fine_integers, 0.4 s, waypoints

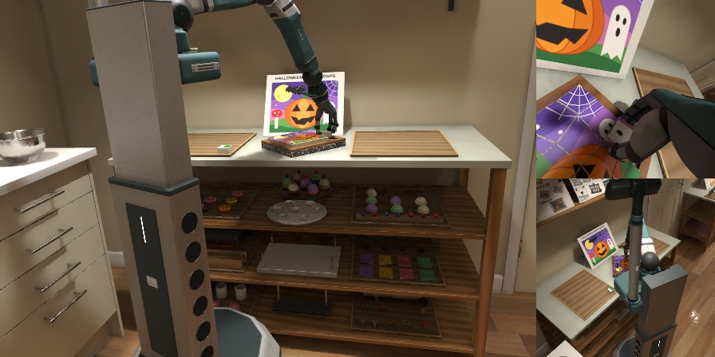R 640 -167 55, -18 12 -98, 91 -37 -21, 39, tips 15 19 124, 21 73 125, 4 73 125. Base. Camera -831 -954 402, 77 56 -31, 57 -82 -6
64031,-16692,5480,-24456,-16347,1231,3920,1542,1884,12430,2124,7292,12537,412,7316,12494,0,0,0

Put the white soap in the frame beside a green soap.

64124,-16670,5222,-24378,-16297,1296,4923,1527,1277,12446,2122,7936,12538,411,7856,12517,2,0,-1
